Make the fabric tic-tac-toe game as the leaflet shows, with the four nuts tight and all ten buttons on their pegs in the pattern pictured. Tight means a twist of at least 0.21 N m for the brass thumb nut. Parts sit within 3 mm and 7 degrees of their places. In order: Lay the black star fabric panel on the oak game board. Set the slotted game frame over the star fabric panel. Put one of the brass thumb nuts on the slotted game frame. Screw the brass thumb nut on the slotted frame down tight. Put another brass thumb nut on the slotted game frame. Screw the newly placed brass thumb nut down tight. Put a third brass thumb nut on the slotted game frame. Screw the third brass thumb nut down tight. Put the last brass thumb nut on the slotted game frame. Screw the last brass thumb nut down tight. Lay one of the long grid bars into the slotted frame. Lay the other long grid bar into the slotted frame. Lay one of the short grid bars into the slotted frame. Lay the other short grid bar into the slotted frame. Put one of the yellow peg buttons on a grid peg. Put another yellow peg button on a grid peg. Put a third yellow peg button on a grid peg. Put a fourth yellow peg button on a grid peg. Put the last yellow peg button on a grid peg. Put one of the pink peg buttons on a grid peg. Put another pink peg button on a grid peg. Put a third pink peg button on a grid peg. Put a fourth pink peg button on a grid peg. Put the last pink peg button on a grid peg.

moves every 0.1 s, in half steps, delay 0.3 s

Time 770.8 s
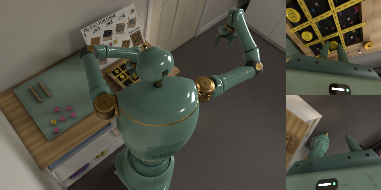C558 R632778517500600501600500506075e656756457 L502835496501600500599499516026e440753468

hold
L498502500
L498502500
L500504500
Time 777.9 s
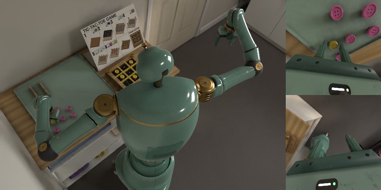C558 R631778517500600501600500506075e656756457 L385842414500600500599500484040e408775346

hold
hold
L500498500500502500494
hold
L500500498500500500500
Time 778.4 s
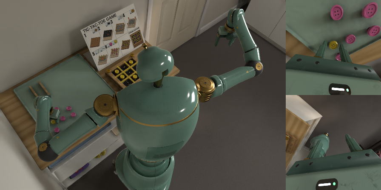C558 R632778517500600501600500506075e656756457 L385843414500600500599500484040e408775347

L500500498500500500494
hold
L500500500500500500494
hold
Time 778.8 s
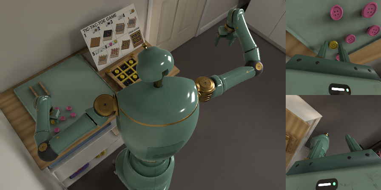C558 R631778517500600501600500506075e656756457 L385843414500600500599500483028e408775347

hold
hold
L500500500500500500494
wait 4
L500492500
L500484500
L500478500
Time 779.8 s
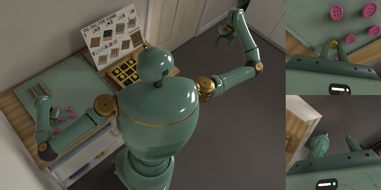C558 R632778517500600501600500506075e656756457 L385843414500600500599500483026e408775347

L500472500
L502460500e500492498
L504452504e498490498
L514456520500498500500e486484513
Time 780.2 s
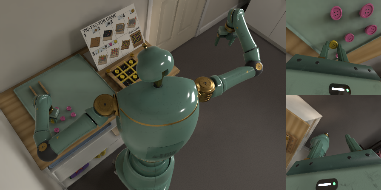C558 R632778517500600501600500506075e656756457 L385839414500600500599500483026e408774346

L526466539e475480527
L537480561498498500500e462480546
L548492574500496498500e457480561
L551498584e453480575
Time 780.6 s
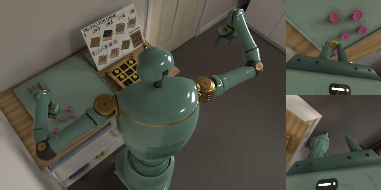C558 R632778517500600501600500506075e656756457 L387830417500600501599500484026e407771347

L550496588500498500500
L552496587500498500500
L559496583
L564496576502496498500
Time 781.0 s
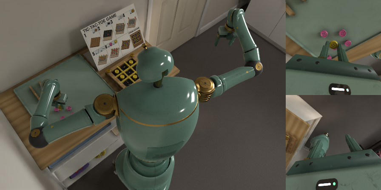C558 R631778517500600501600500506075e655756457 L396828433500600500599500486026e398767359

L566494570
L570494569e489474595
L573496565500498500500e492470600
L575496561e501472599
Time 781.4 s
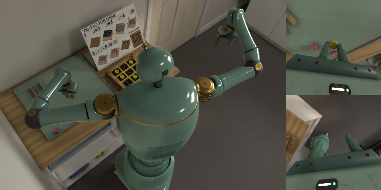C558 R631778517500600501600500506075e655756457 L408828450500600500599500488026e391762379

L578494557502498500500e509478598
L584492554502498498500
L589494549502498498500
L593498545500498498500
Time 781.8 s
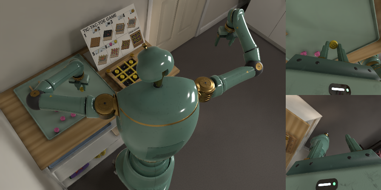C558 R632778517500600501600500506075e656756457 L424827464500600499599500490026e389756400

L594500543500498498500
L590500543500496498500
L588500540
L588500540
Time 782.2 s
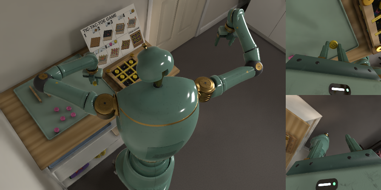C558 R631778517500600501600500506075e656756457 L443826474500600499600500491026e394752421

L590502539502498500500
L590500537
L590498537502498498500
L590496539502498498500
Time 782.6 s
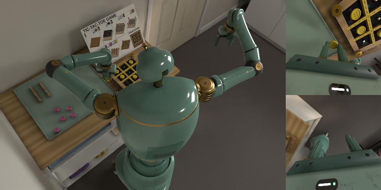C558 R631778517500600501600500506075e656756457 L462827483500600499600500493026e404750441

L592496543502498498500
L593498545502498498500
L595500545
L592500543502498500500
